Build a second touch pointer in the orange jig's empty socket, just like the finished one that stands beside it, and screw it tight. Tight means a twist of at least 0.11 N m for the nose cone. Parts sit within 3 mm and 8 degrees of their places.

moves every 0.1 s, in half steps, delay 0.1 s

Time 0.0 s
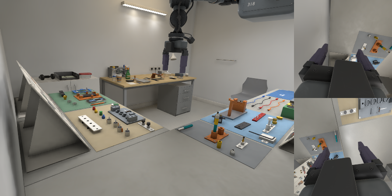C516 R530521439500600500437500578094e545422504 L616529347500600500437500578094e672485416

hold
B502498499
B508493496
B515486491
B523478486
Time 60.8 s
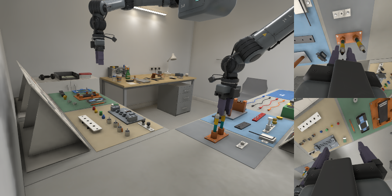C516 R430521496500600500460500592094e462422555 L587564420500600500407500463027e644445397

L497500499500478500500e538532564
L499500498500476500500e535532567
L500500500500476500500e530532570
L498500501500472500500e529542591
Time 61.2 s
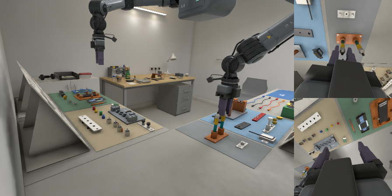C516 R430521496500600500460500592094e462422555 L587563420500600500415500447027e652451411

L497500499498458501500e525560633
L500502500498452501473e512562648
L503502501499470498500
L500500500499490498500e496514529
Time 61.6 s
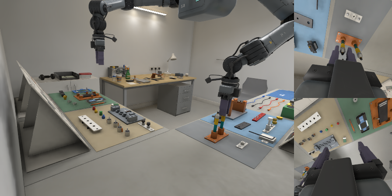C516 R430521496500600500460500592094e462422555 L588564420500600500435500424027e657464439

hold
hold
hold
hold
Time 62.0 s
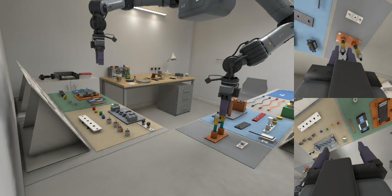C516 R430521496500600500460500592094e462422555 L587564420500600500435500424017e657464440

hold
hold
hold
L500500500500528500500e499504512
L500500500500560500500e500500500
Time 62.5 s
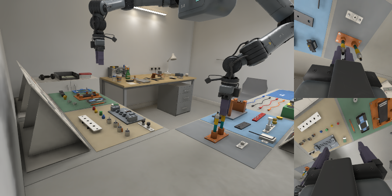C516 R430521495500600500460500592094e462422555 L587564420500600500429500430016e657465441

L500500500500584500500
L499500498500602500500
L499500498500608500500
L497500499500610500500e485460407
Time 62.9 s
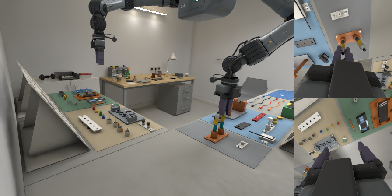C516 R430521496500600500460500592094e462422555 L587564420500600500400500494016e657459428

L497500499500610500500
L499500498500610500500
L500500500500610500500
L500500500500610500500
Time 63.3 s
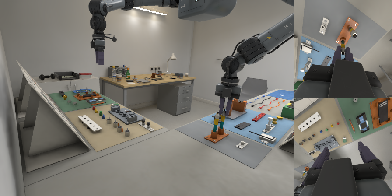C516 R430521496500600500460500592094e462422555 L587564420500600500429500571016e652451410

L500502500500610500500
L499502498500610500500
L499500498500610500500
L497500499499612498500
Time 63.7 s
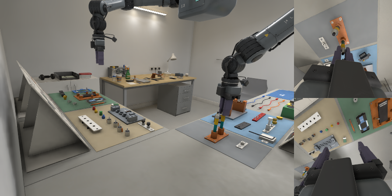C516 R430521496500600500460500592094e462422555 L588564420500600500505500600016e645445398

L498502501497612499500
L500502500498610501500
L499502498500610500500
L499502498500610500500
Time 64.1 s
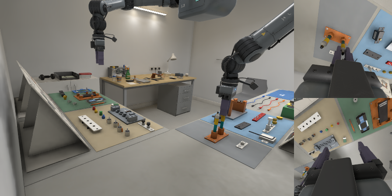C516 R430521495500600500460500592094e462422555 L588564420500600500578500562016e639442391

L499502498500610500500
L498502501498610501500
L498502501498610501500
L498502501500612500500
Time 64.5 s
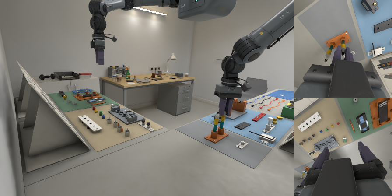C516 R430521496500600500460500592094e462422555 L588564420500600500599500484016e635440388

L498502501500612500500
L500502500500610500500
L500500500500610500500
L500500500500610500500
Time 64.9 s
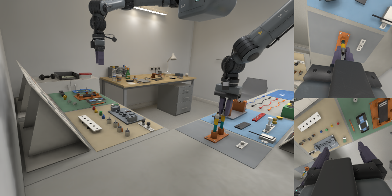C516 R430521496500600500460500592094e462422555 L588564420500600500554500416016e632439386

L500500500500612500500
L500500500500612500500
L500500500500610500500
L500500500498610501500
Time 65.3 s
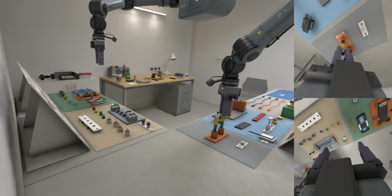C516 R430521496500600500460500592094e462422555 L587564420500600500482500402016e630438385

L499500498498610501500
L499500498499604498500
L499500498499570498500
L499500498498532501500
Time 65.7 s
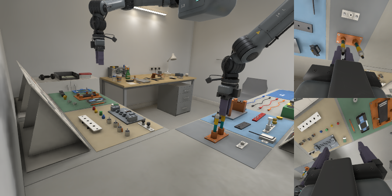C516 R430521496500600500460500592094e462422555 L587564420500600500416501445016e628438384

L499500498498516501500
L499500498500514500500
L499500498500512500500
L499502498498512501500
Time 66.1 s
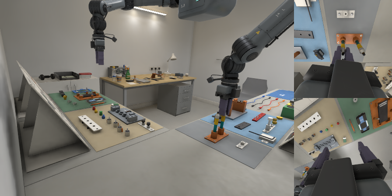C516 R430521496500600500460500592094e462422555 L587564420500600500411500455016e628438383

L497502499498512501500e488498493
L497502499500512500500e478494486
L496502502501512502500e468492485
L496502502501512502500e460490482
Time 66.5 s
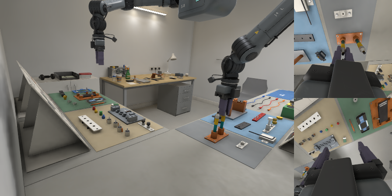C516 R430521495500600500460500592094e462422555 L587564420500600500407500463016e624437381

L499500498500510500515e468490485
L498500496500504500511e485494492
hold
L499500498498500501500
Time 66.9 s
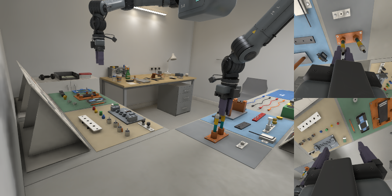C516 R430521496500600500460500592094e462422555 L587564420500600501405501467016e619435379

hold
hold
hold
L500500500
hold
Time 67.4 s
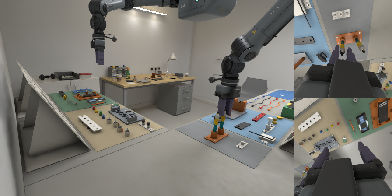C516 R430521496500600500460500592094e462422555 L587564419500600500405500468027e619435379

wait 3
L500500500500472500500
L500500500500440500500
L501500502500416500500
L501500502500400500500
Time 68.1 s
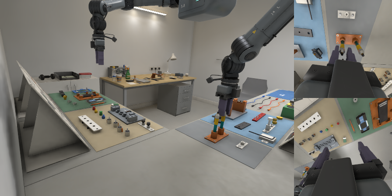C516 R430521496500600500460500592094e462422555 L587564419500600500425500434027e620436379

L500500500500390500500
L500500500500388500500
L501500502500390500500
L501500502500390500500
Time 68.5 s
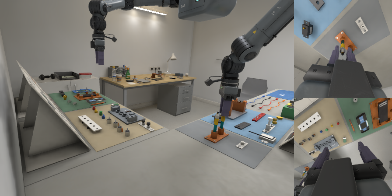C516 R430521496500600500460500592094e462422555 L588564420500600500499500400027e621436380

L500500500500390500500
L502500499500390500500
L500500500500388500500
L500502500500388500500
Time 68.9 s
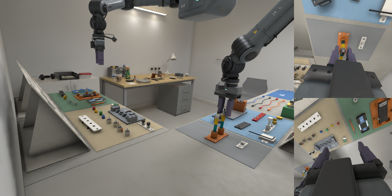C516 R430521496500600500460500592094e462422555 L588564420500600500574500433027e622436380

L500502500499390498500
L500500500500390500500
L501498502500390500500
L502500499502390499500
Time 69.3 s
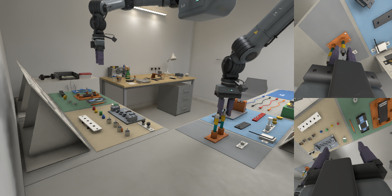C516 R430521496500600500460500592094e462422555 L588564420500600501599500510027e624436381

L499500498500390500500e497498499
L500500500499388498500
L498500501500388500500
L501500502500390500500
